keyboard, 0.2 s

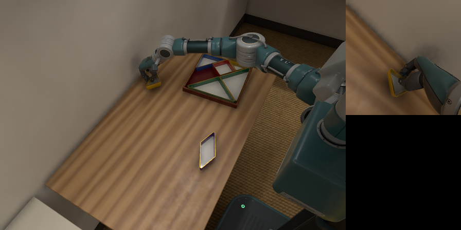R -133 882 844, 7 100 -2, -94 7 34, 0, tips 15 39 124, 23 52 125, 7 51 125, -10 41 57, -21 41 52. Camera 908, -2 81 59, 100 3 0

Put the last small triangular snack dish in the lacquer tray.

> d2 r10
